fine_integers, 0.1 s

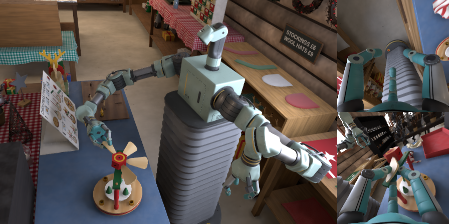R 540 35 234, -15 99 -5, 53 4 -85, 0, tips 0 -11 146, 5 4 146, -6 4 145. L 223 495 309, 1 -1 -100, 99 -11 1, 55, tips 0 36 147, 31 -18 147, -30 -18 147. Base. Camera 798 874 1066, -44 -68 -59, -87 48 10
54002,3533,23418,-15297,-5699,-3126,0,0,-1071,14616,506,380,14561,-555,395,14541,22311,49474,30936,23302,20834,19,5493,0,3564,14677,3101,-1770,14671,-3037,-1751,14652,0,0,0

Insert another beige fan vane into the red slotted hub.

53954,3937,23470,-15300,-5692,-3122,645,0,559,13693,-1284,-675,13186,1224,-720,13229,22302,49465,30942,23304,20837,31,5439,0,3619,14602,3013,-1797,14593,-3007,-1741,14594,3,19,2
